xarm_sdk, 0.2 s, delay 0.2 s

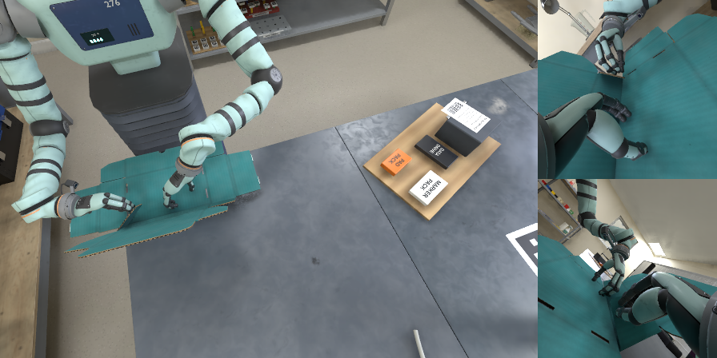R 479 -101 804, 19 64 -74, 22 71 67, 4, tips 12 31 104, 18 47 105, 3 48 105. L 473 36 775, 0 0 -100, -44 90 0, 48, tips 13 -8 104, 18 -69 105, 4 -70 105. Base. Camera 868 176 1483, -46 14 -88, 31 95 -2
right.set_servo_cartesian([479.2, -100.6, 804.4, 138.0, -0.1, 163.1])
right.set_gripper_position(37)
right.move_thumb(12.3, 31.1, 104.5)
right.move_index(17.7, 46.9, 105.3)
right.move_middle(3.4, 47.7, 105.2)
left.set_servo_cartesian([472.7, 35.7, 774.6, -179.8, 0.0, -154.0])
left.set_gripper_position(509)
left.move_thumb(12.7, -8.4, 104.2)
left.move_index(17.8, -69.1, 105.2)
left.move_middle(3.6, -69.6, 105.0)
base.move(0.0, 0.0, 0.0)

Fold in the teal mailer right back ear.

right.set_servo_cartesian([477.8, -104.8, 804.3, 138.0, -0.2, 163.1])
right.set_gripper_position(34)
right.move_thumb(12.2, 31.2, 104.5)
right.move_index(17.7, 47.8, 105.3)
left.set_servo_cartesian([472.4, 36.5, 763.2, -180.8, -0.4, -154.0])
left.set_gripper_position(511)
left.move_thumb(12.7, -11.5, 104.2)
left.move_index(18.2, -69.3, 105.3)
left.move_middle(3.3, -74.1, 106.3)
base.move(0.0, -0.2, 0.0)
